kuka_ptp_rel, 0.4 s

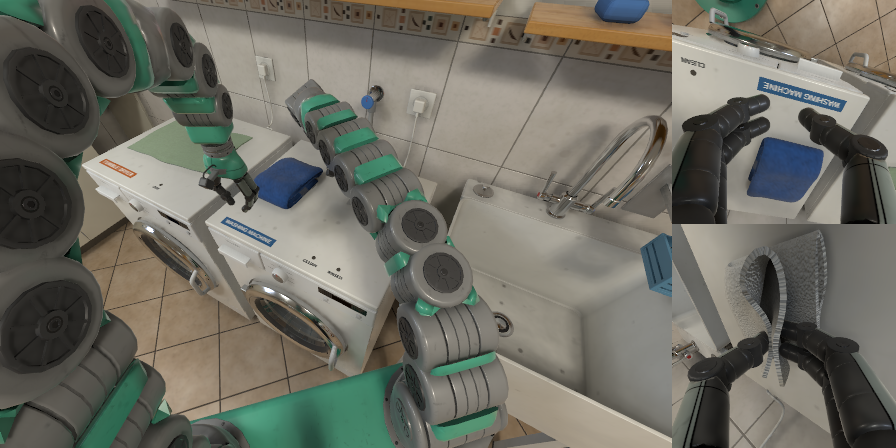R joints 0 23 -7 6 -23 39 -36, 683 -273 35, -40 -51 -76, 59 49 -64, 3, tips 0 -18 146, 12 1 145, -12 2 146. L joints -13 6 0 22 -1 25 -107, 550 100 175, 0 0 -100, 50 87 0, 26, tips 0 22 145, 12 -21 147, -12 -21 146. Camera 26 -19 639, 64 -16 -75, -24 -97 0

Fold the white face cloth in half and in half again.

R: PTP_REL {A1 0.01, A2 0.11, A3 -0.04, A4 -0.19, A5 -0.09, A6 0.14, A7 -0.10}
R: GRIP(0.0)
